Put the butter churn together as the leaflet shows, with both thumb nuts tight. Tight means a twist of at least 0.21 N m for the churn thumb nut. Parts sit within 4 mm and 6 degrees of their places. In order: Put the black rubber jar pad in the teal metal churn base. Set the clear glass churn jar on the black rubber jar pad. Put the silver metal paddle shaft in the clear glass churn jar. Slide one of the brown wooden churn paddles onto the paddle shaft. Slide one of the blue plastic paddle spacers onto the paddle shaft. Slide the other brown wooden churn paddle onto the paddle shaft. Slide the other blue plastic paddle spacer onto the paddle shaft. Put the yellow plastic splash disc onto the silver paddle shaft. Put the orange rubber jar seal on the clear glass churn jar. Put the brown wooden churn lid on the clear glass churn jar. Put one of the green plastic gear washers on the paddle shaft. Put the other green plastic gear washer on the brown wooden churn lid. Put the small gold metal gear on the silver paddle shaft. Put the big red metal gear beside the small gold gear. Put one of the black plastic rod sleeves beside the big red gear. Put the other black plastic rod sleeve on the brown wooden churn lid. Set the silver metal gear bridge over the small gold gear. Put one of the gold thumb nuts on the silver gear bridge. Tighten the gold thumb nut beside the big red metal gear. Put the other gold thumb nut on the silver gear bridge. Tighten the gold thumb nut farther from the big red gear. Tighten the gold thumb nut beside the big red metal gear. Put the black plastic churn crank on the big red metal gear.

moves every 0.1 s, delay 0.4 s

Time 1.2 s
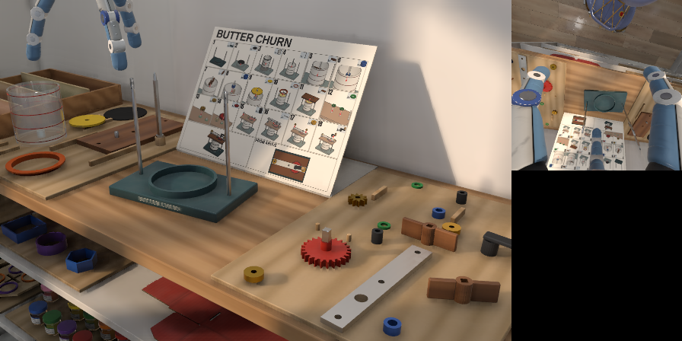C523 R448536439499600500445500583142t500418647i571541647m429541647e392480380

hold
B501502501
B502508503
B505516506
B507524509
B509531512
B511537514
B514544516
B515550519
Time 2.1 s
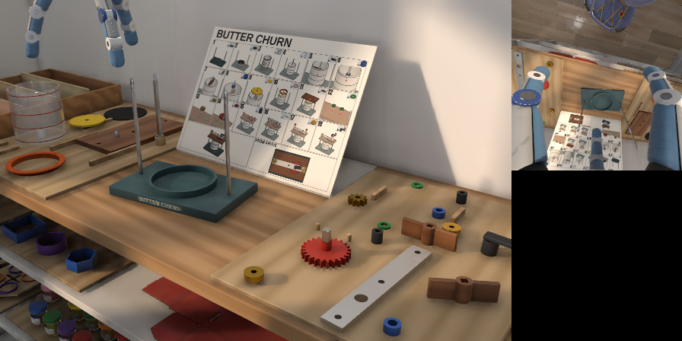C523 R446536443499600500444499583142t500418647i571541647m429541647e391480384

B516555521
B517558522
B518561523
B518563524
B519565524
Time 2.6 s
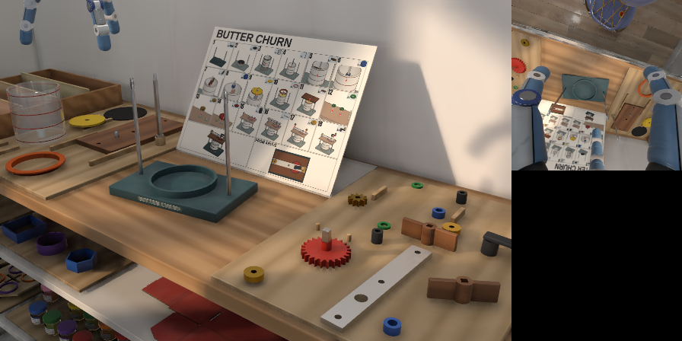C523 R433536474499600500439499579142t500418647i571541647m429541647e383480407

B519564524
B518563524
B517561523
B517557521
B516553520
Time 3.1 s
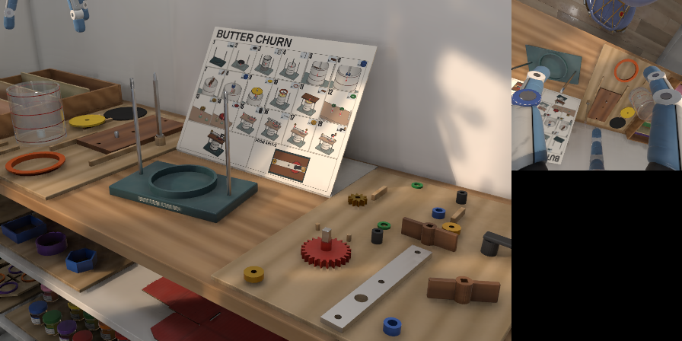C523 R412536513499600500432500573142t500418647i571541647m429541647e368480442

B514548518
B512542516
B511536513
B509529511
B507521508
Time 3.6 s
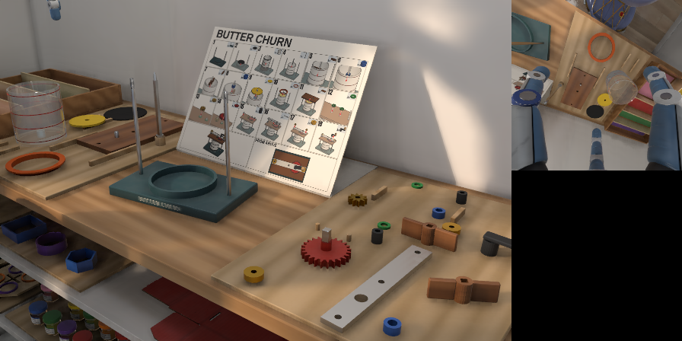C523 R389536548499600500426500568142t500418647i571541647m429541647e351480474

B504513505
hold
hold
hold
hold
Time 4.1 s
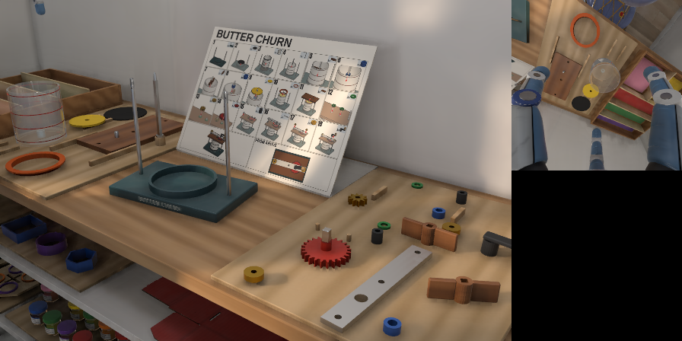C523 R376536565499600500423500564142t500418647i571541647m429541647e340480492

hold
hold
B501501500
B507505500
B516511500
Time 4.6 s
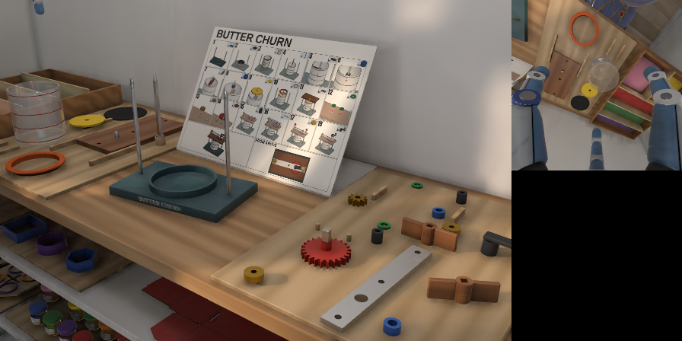C523 R375536566499600500423500564142t500418647i571541647m429541647e339480493

B523516500
B523517500
B517512500
hold
hold
hold
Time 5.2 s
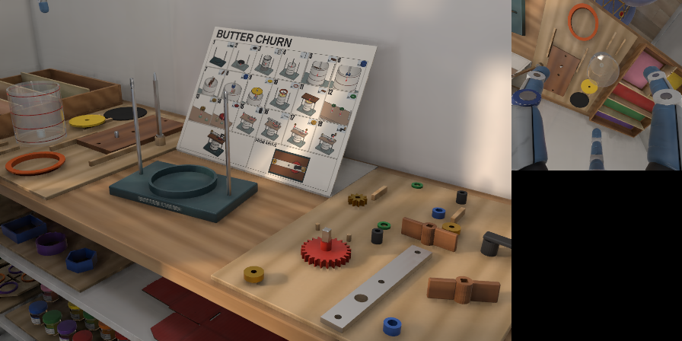C523 R376536573499600500423499564142t500418647i571541647m429541647e340480500

hold
hold
hold
hold
hold
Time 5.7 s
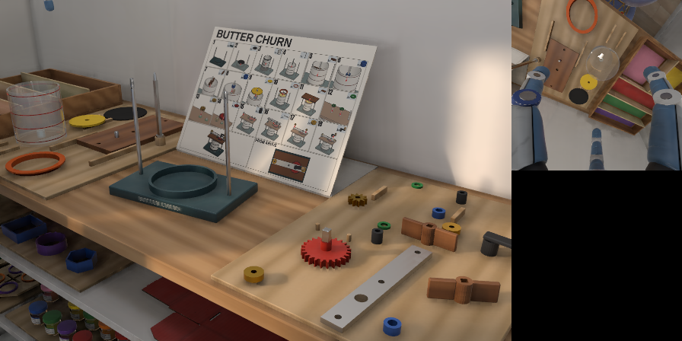C523 R377536578499600500423500564142t500418647i571541647m429541647e340480506

hold
Re500497500
R500501500e500492500
Re500487499
Re500484499
Re500483500
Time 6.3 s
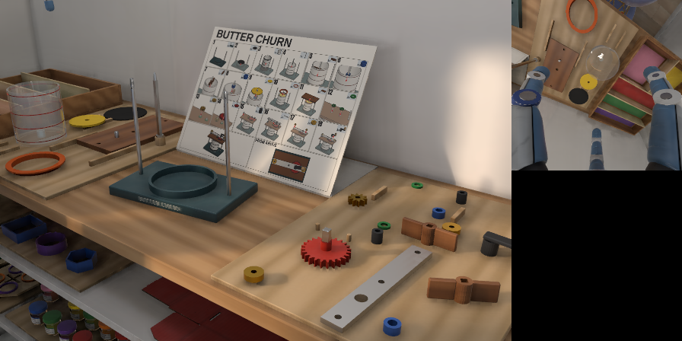C523 R377536578499600500423500564142t500418647i571541647m429541647e340480506

Re500482500
Re500483500
R500499500e500485500
Re500489500
R500499500
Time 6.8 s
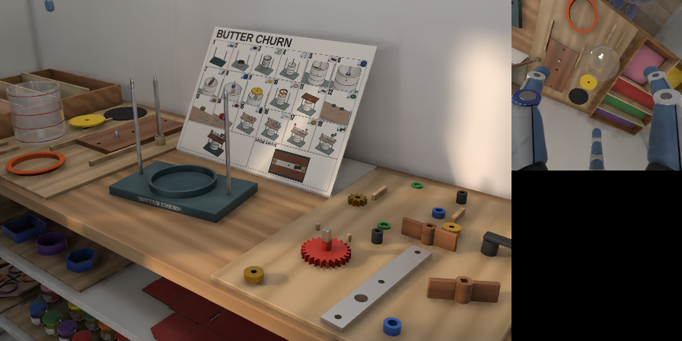C523 R377537578499600500423500564142t500418647i571541647m429541647e340473505

hold
hold
hold
hold
hold
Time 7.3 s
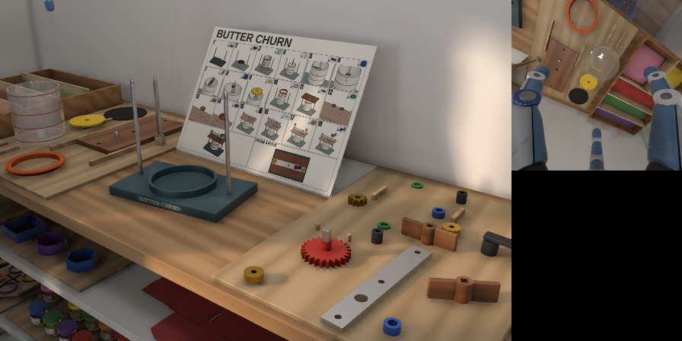C523 R377537578499600500423500564142t500418647i571541647m429541647e341466506

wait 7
R502504503500501500500
R505508506500502500500t500501500i499499500m501499500
R508513510500504500500i499500500m501500500
R510517513500505500500
R513522516500506500500
R515526520501507500500i499500500m501500500
R517528522501508500500t500504501i495497502m505497502
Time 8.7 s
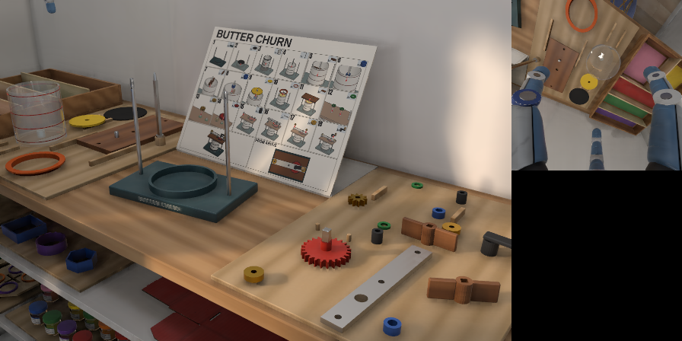C523 R377538579499600500424500565142t500418647i571541647m429541647e342467507

R517529523500508499500t500502500i499499500m501499500
R517530524500508499500t500505501i494496502m505496502
R517530524501509499500t500500499i501500499m499500499
R518530523501509500500t500503501i497498501m504498501
R519530523501508500500t500499499i502501498m498501498
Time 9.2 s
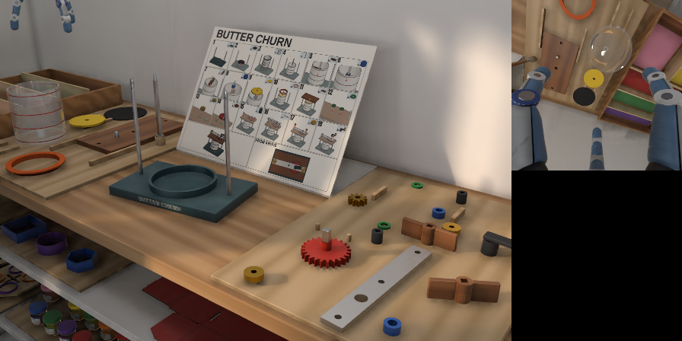C523 R385551589498600500433499574142t500420647i569540647m432540647e353472516

R518530523501508499500
R517530524501509499500t500499499m498501499
R518529524501509499500
R519530523501509499500t500501500i499500500m501500500
R518529523501508499500
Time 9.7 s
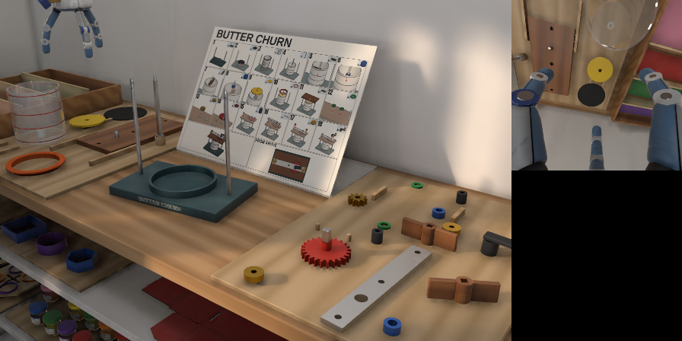C523 R395567601498600499445500584135t500424647i565538648m435537648e364484530

R518529523501508500500
R517529521501506500500
R515528519501504499500
R513524515
R510519512
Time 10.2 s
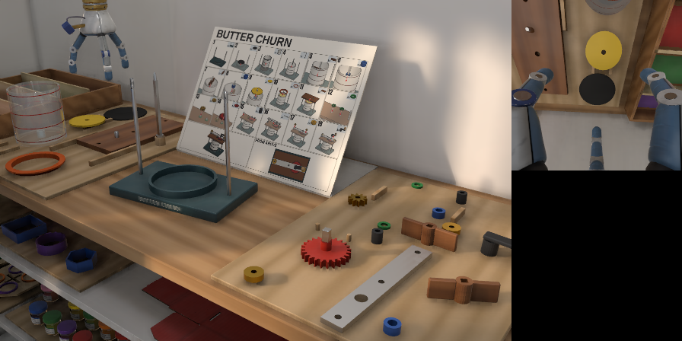C523 R404582612499600499458500591137t500423647i566539646m433538647e370501544

R507514509
R505510506
R503505503
hold
hold
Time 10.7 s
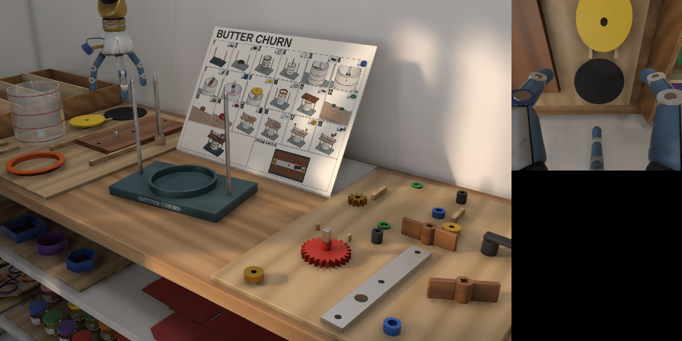C523 R412597622499600500466500594136t500424647i566538646m434538647e374520553

hold
hold
hold
hold
R500499501
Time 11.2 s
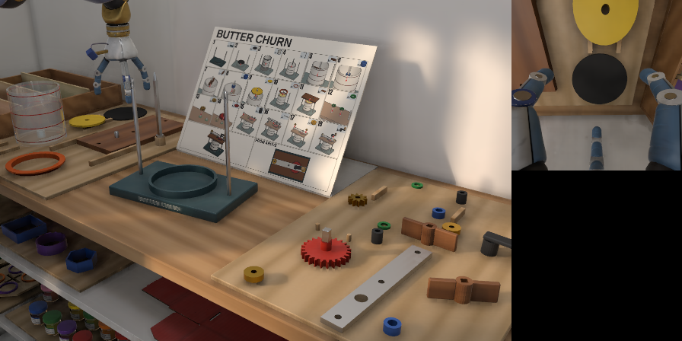C523 R414600624499600500466500594136t500424647i566538646m434538647e374525555

hold
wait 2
R499505500t500501500i499499500m501499500
R498510501t500502500i498499500m502499500
R497515501t500505501i493496502m506496502
R497517501t500501500i499499500m501499500
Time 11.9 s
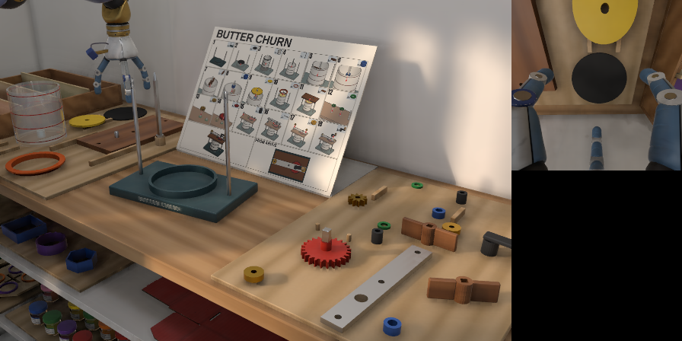C523 R414600625499600500466499594136t500424647i566538646m434538647e374525555

R498515500t500503501i495497501m505497501
R499512500500499500500t500508502i489493502m511494502
R499510500t500501500i499499500m501500500
R499510501500500500500t500505501i493496501m506496501
R500510500t500496498i506504498m494503498
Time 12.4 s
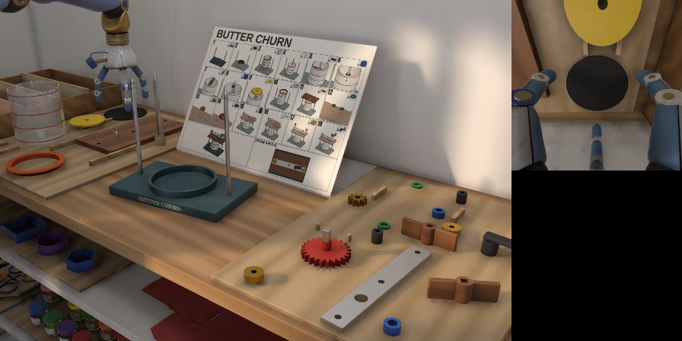C523 R413607625499600500466500594128t500427647i562536647m438536648e374527556

R500508500
R500504500
R500501500
hold
Ri501500500
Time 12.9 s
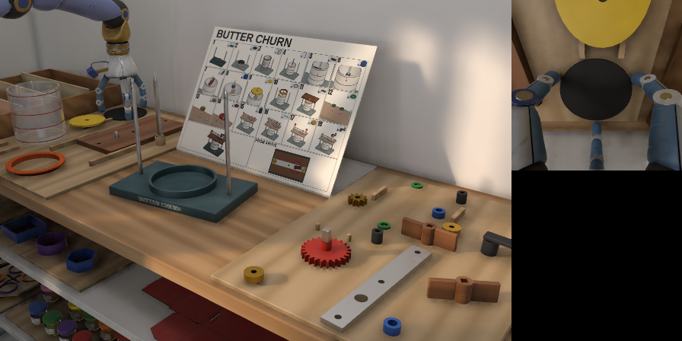C523 R412613625499600500465500594119t500431647i557533648m442533648e374530557

Rt500502500i499499500m501500500
R500501500i499499500
R500502500
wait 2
Rt500504500i495497500m504498500
hold
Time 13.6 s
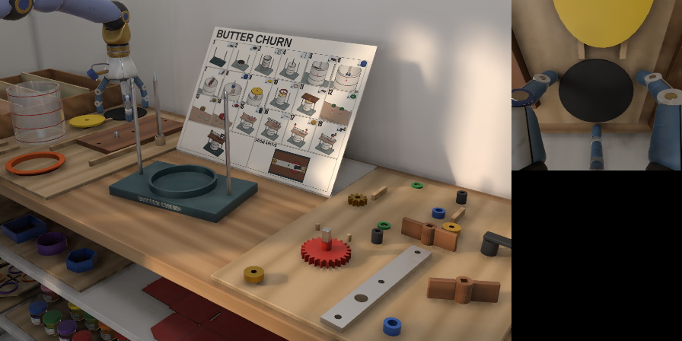C523 R412614625499600500465500594125t500429646i561535647m439535647e374531557

Rt500504500m504498500
Rt500503501i495497501m504497500
Ri494497501m504497500
Rt500503500m504497500
Rt500504500i495497500m504497500
R500500500i495497500m501500500
R500496500t500498500
R500492500i495497500
R500490499t500502501i496498501m504498501
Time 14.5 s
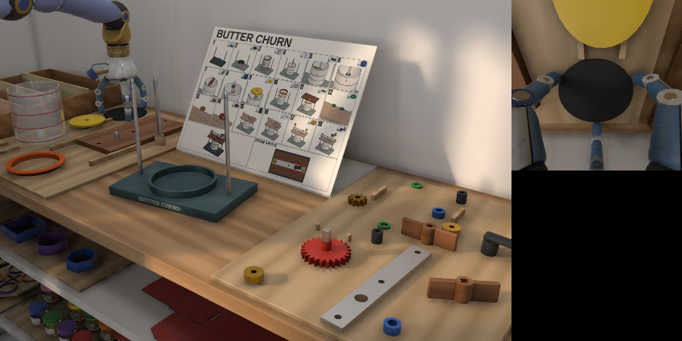C523 R412613625499600500465499594113t500435647i556533646m445532646e374531557

R500491500t500508501i492495501m509494501
R500491500t500504500i498499500m502499500
R500491500t500504500i496498500m503498500
R500492499t500502499i496498499m503498499
R500494500t500503500i496498500
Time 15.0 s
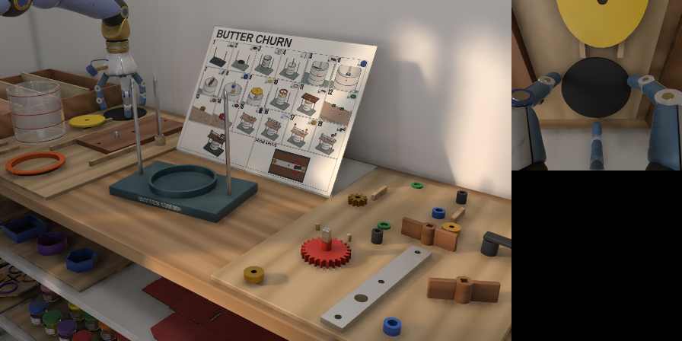C523 R412610625499600500465500594106t500435647i550529647m447531647e374529556

R500497500t500504500i496497500m504498500
Rt500505500i496497500m505497500
Rt500505500i496497500
Rt500504500i496498500m504497500
Rt500504500i496498498m504497500
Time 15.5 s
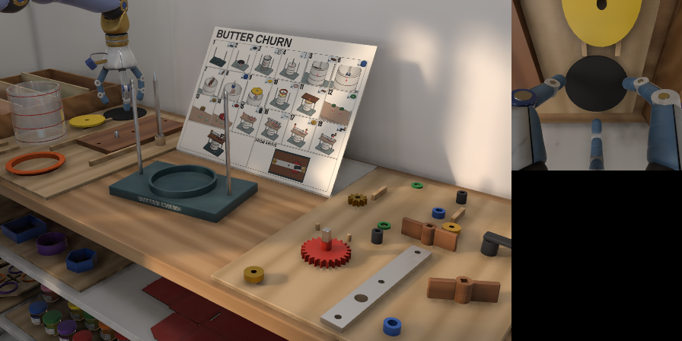C523 R412607625499600500465500594093t500442647i544526646m453527646e374527556

Rt500504500i496498497m504498500
Rt500504500i495497495m505498499
Rt500505500i495498494m505498497
Rt500505500i496498494m504498496
Rt500505499i496498494m504497494
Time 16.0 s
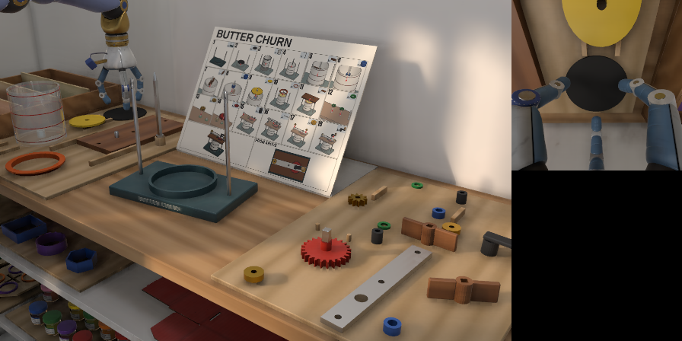C523 R412607625499600500465500594079t500449647i538522646m459523647e374527556

Rt500505496i496498494m504498494
Rt500505495i496498495m504498494
Rt500505494i496498496m504498494
Rt500505494i496497498m504497494
Rt500505494m504497496
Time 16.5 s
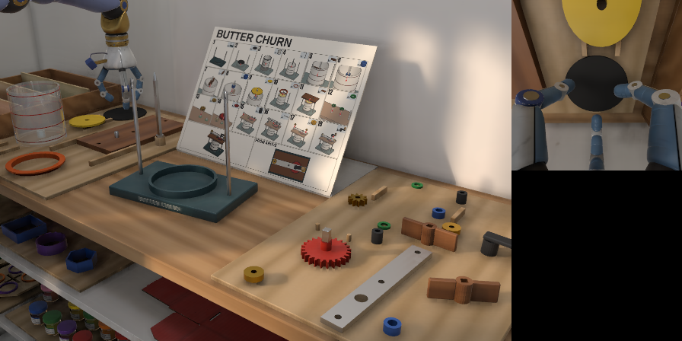C523 R412607625499600500465500594063t500456646i530518637m466520641e374527556

Rt500505495i496497500m504497498
Rt500504495i496498500m504498499
Rt500504496i496498500m505498499
Rt500504498i496498500m505498500
Rt500504499i496498500m504498500
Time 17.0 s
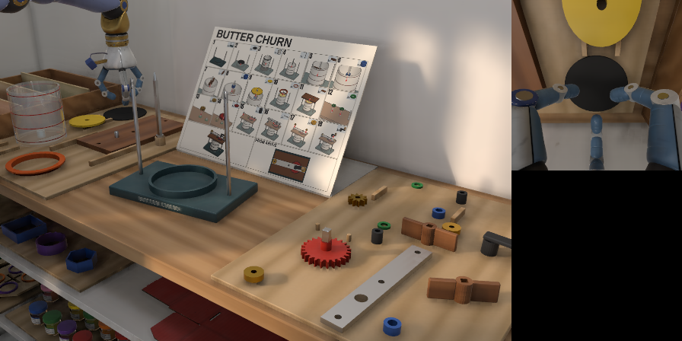C523 R412607625499600500465500594048t500464637i525514632m472516633e374527556

Rt500503500i496498500m504497500
Rt500502500i496498500m504497500
Rt500506500i496497500m504497500
Ri496497500m504498500
Rt500506500i496497500m504498500
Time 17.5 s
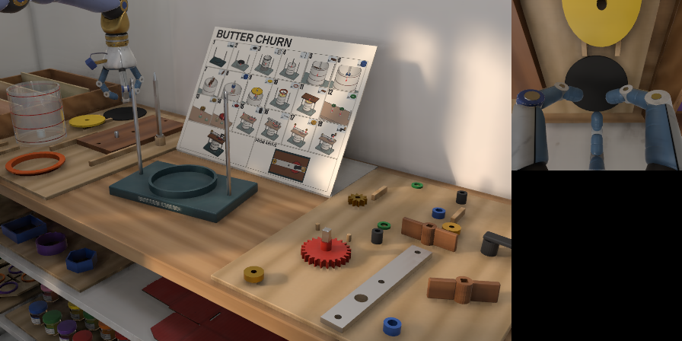C523 R412607625499600500465500594035t500471633i519511632m479513633e374527556

Rt500505500i496498500m504498500
Rt500505500i496498500m504498500
Rt500505500i496498500m504497500
Rt500505500i496498500m504497500
Rt500505500i496498500m504497500
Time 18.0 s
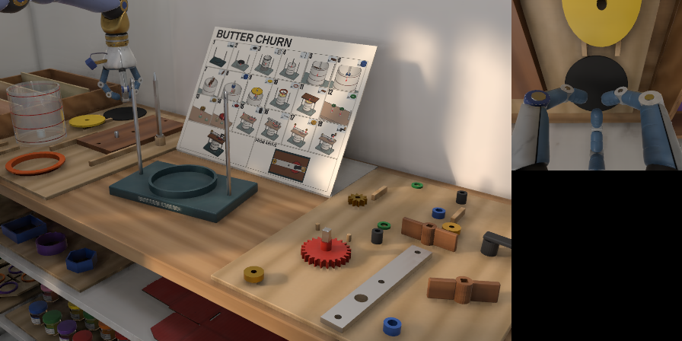C523 R412607625499600500465500594021t500477633i514508632m484509633e374527556

Rt500505500i496498500m505498500
Rt500505500i496497500m505498500
Rt500505500i496497500m505498500
Rt500499500i505503500m497502500
Rt500492499i510506499m491505499
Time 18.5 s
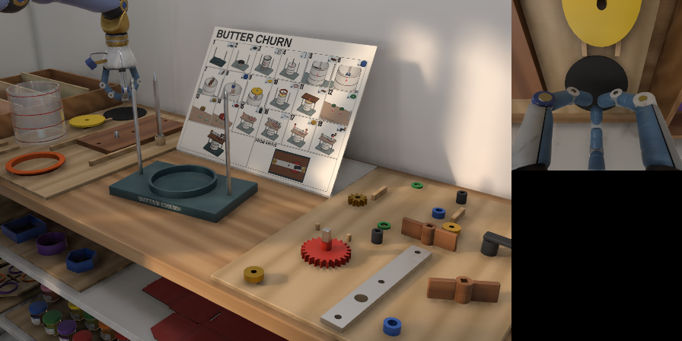C523 R412607625499600500465500594008t500485633i508505633m490505633e374527556

Rt500486500i514509499m486508499
Rt500483501i516510500m484509500
Rt500484503i517510504m483510504
Rt500486507i517510511m483510511
Rt500482513i517509513m484509513
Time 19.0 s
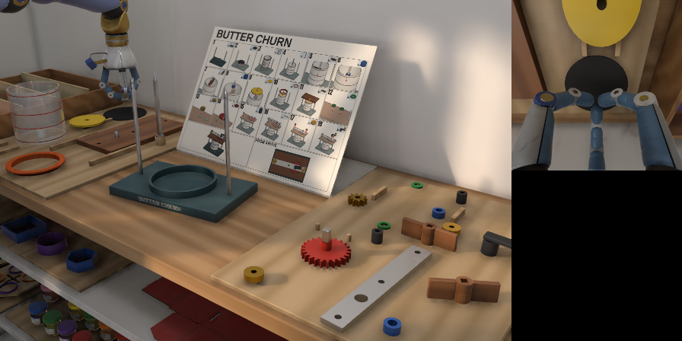C523 R412607625499600500465500594012t500484632i512506632m488507632e374527556

Rt500481511i516509510m484509510
Rt500483506i516509505m485509505
Rt500485501i516509501m484509501
Rt500482499i516510500m484509500
Rt500482500i514508500m486508500
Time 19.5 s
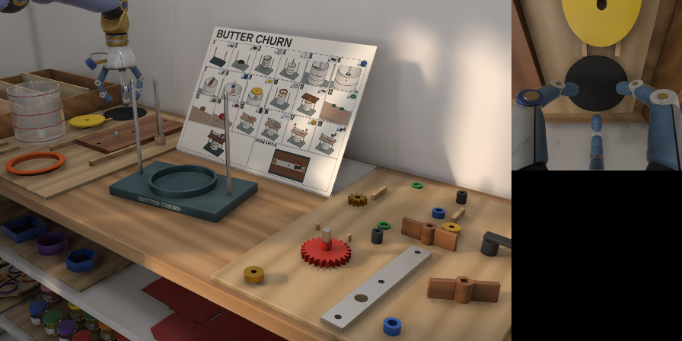C523 R412607625499600500465500594063t500462640i535520642m465520642e374527556

Rt500487500
Rt500494500
hold
hold
hold
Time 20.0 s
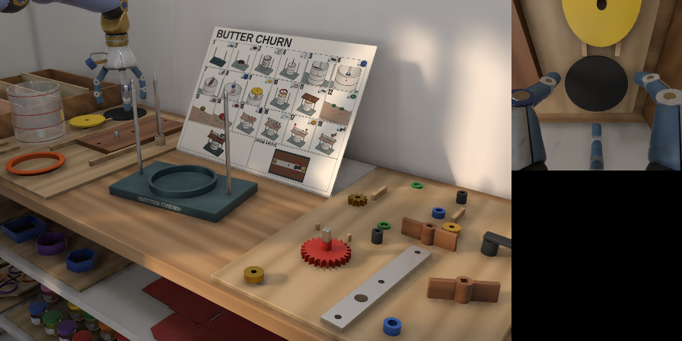C523 R412607625499600500465500594122t500431647i560535647m440534647e374527556

hold
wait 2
R500504500
R499509500
R499511500
R500511499
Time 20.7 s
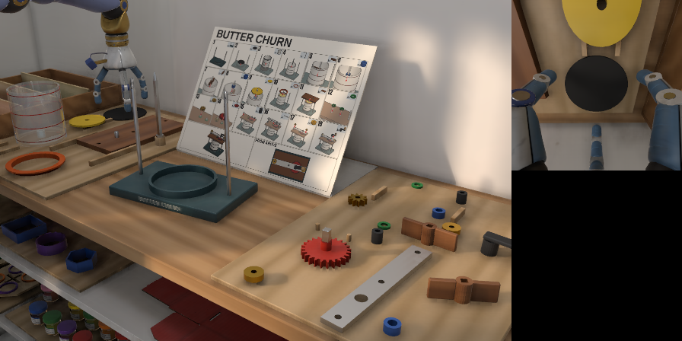C523 R412607625499600500465500594128t500428647i562536647m438536647e374527556

R500509499
R500507500
R500506500
R500505500
R500503500
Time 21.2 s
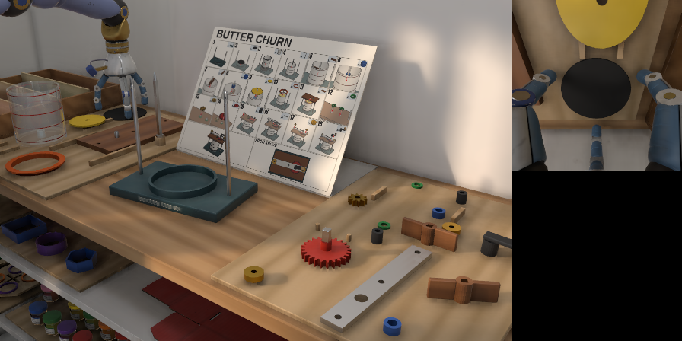C523 R412612625499600500465500594128t500428647i562536647m438536647e374529556

hold
hold
Rt500506500i496498500m503498500
hold
hold
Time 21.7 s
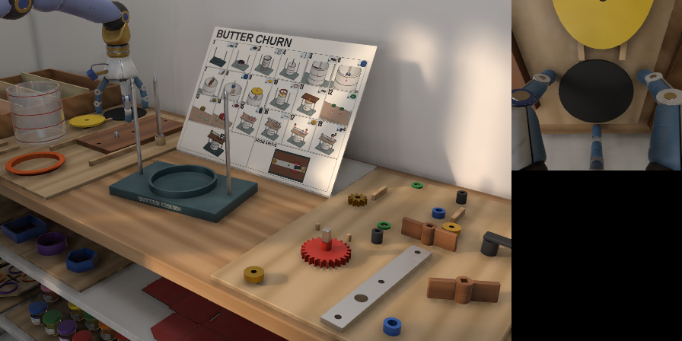C523 R412614625499600500465499594128t500428647i563536647m438536647e374530557

Rt500504500i495497500m504498499
Ri495497500
Rt500503500i494497500m504498500
Rt500503501i494497501m505497501
Rt500504501i493496501m506497501
Rm501499500
Rt500504500
Rt500504500i494497501
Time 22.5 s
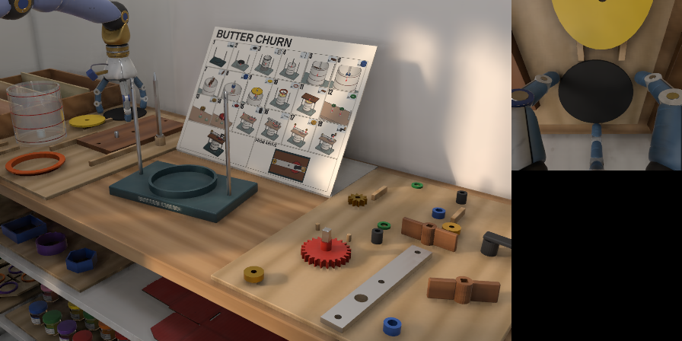C523 R412614625499600500465500594118t500432646i559534646m443533646e374531557

Rt500504500
Rt500499500
R501501500
R501500500
R501499500i495497500
R501498500i495497500
R500497500t500502500i498499500m503499500
R500497500t500508501i493496501m510495501
R500497500t500510501i492495501m512494501
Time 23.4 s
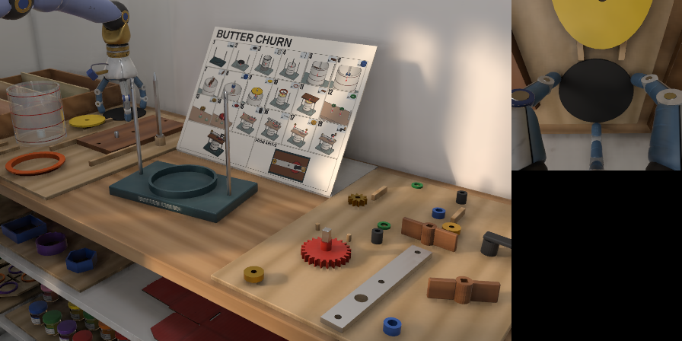C523 R412613625499600500465499594113t500434646i554532646m444532646e374531557

R500497500t500509500i490494500m511494500
R500497500t500501500i498499500m499500500
Rt500500499i502501500m497502500
Rt500501500
Rt500504500
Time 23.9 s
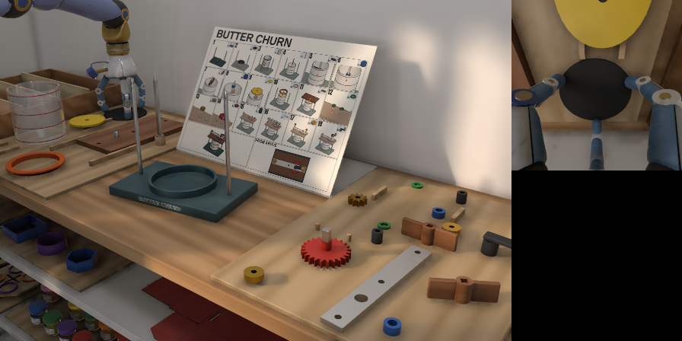C523 R412612625499600500465500594095t500442647i546527647m452528647e374530557

Rt500505500
Rt500505500
Rt500504500
Rt500504500
Rt500504500
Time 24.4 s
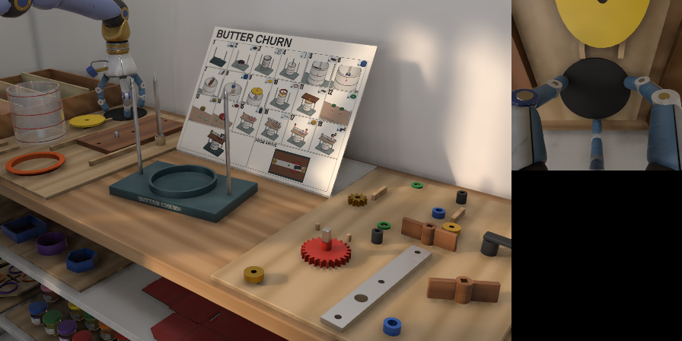C523 R412612625499600500465500594094t500445647i546527647m451528647e374529557

Rt500504500
Rt500505500
Rt500505499
Rt500505497
Rt500505495
Rt500504495
Rt500504495
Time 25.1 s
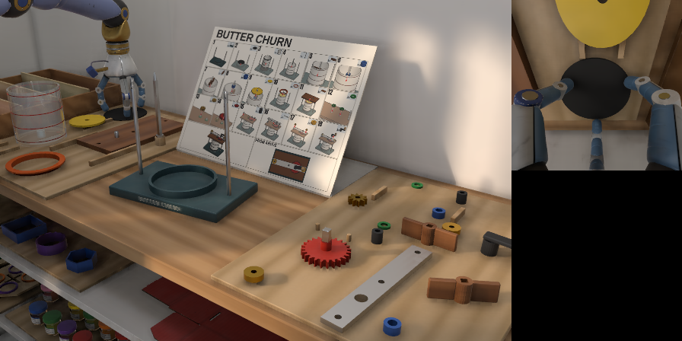C523 R412612625499600500465500594088t500454647i546527647m451528647e374529557

Rt500505494
Rt500504495
Rt500507494
Rt500508496
R499499499t500506497
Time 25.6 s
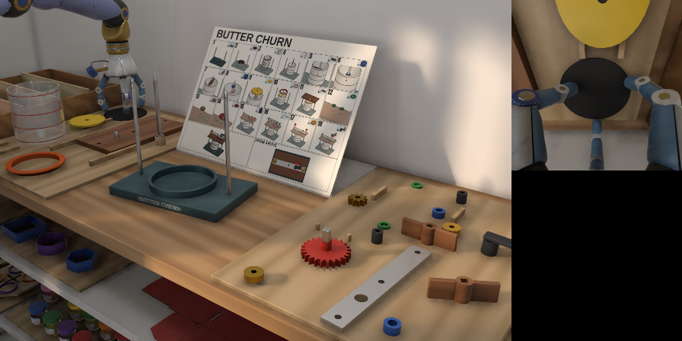C523 R412612625499600500465500594083t500461641i546527647m451528647e374529557

hold
R500499500t500502503i492496500m507495500
Rt500489508i500500499m500499500
Rt500493503i496497500m504497500
Rt500501496i494496497m507496499
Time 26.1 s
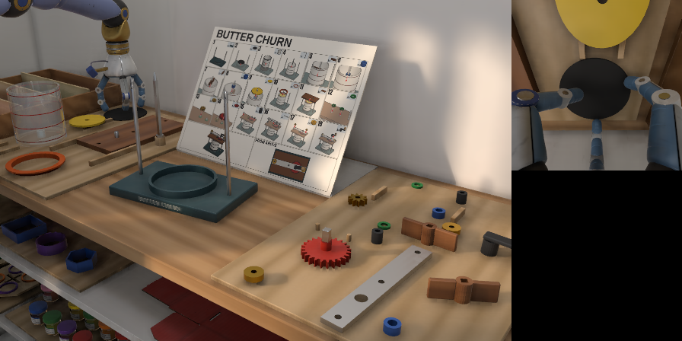C523 R412612625499600500465500594076t500472633i546527647m451528647e374529556

Ri490494494m510495497
Rt500506496i489494491m510494494
Ri489494489m510494490
Rt500500501i490494491m511494488
Rt500494507i491495495m510494492
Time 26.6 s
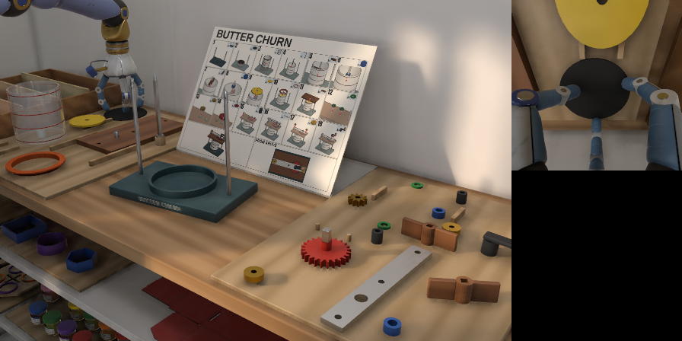C523 R412611625499600500465500594072t500466637i542524646m456525647e374529556

Rt500488509i491495498m510495496
Ri490495500m509495499
Ri489494499m510494499
Rt500499500i489494499m511493499
Ri495497500m510494500
